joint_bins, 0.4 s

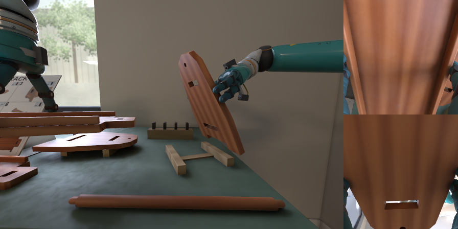R joints 74 81 -30 104 -41 68 28, 485 -148 181, -9 87 -49, -99 -11 -1, 126, tips 0 -81 142, 12 80 143, -12 75 145. L joints 130 87 -85 121 -73 87 68, 444 239 134, 0 0 -100, 99 11 0, 126, tips 0 76 145, 12 -78 144, -12 -78 144. Torso joints 325. Base. Head -9 6. Camera 179 -14 160, 98 -15 -10, -15 -99 0

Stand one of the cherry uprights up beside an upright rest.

110 128 137 121 156 124 103 255 128 128 128 128 128 128 128 127 129 129 128 128 128 129 129 128 246 128 128 128 128 128 128 128 129 128 127 128 128 128 128 128
